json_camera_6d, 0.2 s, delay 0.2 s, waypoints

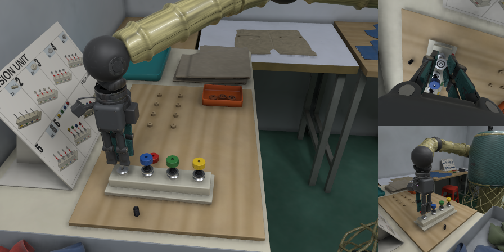R -156 61 809, 0 81 58, 15 -57 80, 23. Base. Camera 1426, 0 -81 -58
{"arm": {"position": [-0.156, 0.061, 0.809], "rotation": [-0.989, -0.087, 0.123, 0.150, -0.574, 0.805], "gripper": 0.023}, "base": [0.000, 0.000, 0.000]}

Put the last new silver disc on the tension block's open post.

{"arm": {"position": [-0.157, 0.081, 0.824], "rotation": [-0.989, -0.085, 0.119, 0.146, -0.574, 0.806], "gripper": 0.019}, "base": [0.000, 0.000, 0.000]}
